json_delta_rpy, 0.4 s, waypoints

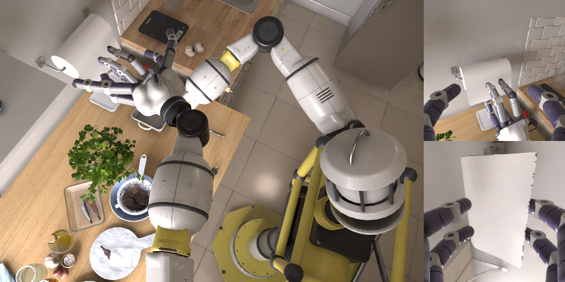R 1003 -279 270, 94 -9 34, 33 -4 -94, 81, tips 29 -53 235, 29 54 234, -29 54 234, -29 -54 234. L 836 -181 496, 85 -50 -17, -50 -86 0, 202, tips 29 159 208, 29 -164 206, -29 -80 235, -29 80 235. Camera 462 322 1295, 4 -40 -91, -93 -35 11

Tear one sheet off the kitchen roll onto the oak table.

{"right": {"position": {"x": -5.5, "y": 0.6, "z": -4.0}, "rotation": {"roll": 0.0, "pitch": -0.1, "yaw": 0.0}, "grip": 0.33, "thumb": {"thumb_x": 0.0, "thumb_y": 8.3, "thumb_z": 0.0}, "index": {"index_x": 0.0, "index_y": -7.9, "index_z": 0.1}, "middle": {"middle_x": 0.0, "middle_y": -7.9, "middle_z": 0.1}, "ring": {"ring_x": 0.0, "ring_y": 7.9, "ring_z": 0.0}}, "left": {"position": {"x": 0.1, "y": 0.1, "z": 0.0}, "index": {"index_x": 0.0, "index_y": 0.6, "index_z": -0.4}, "middle": {"middle_x": 0.0, "middle_y": -0.6, "middle_z": 0.2}, "ring": {"ring_x": 0.0, "ring_y": 0.6, "ring_z": 0.2}}}
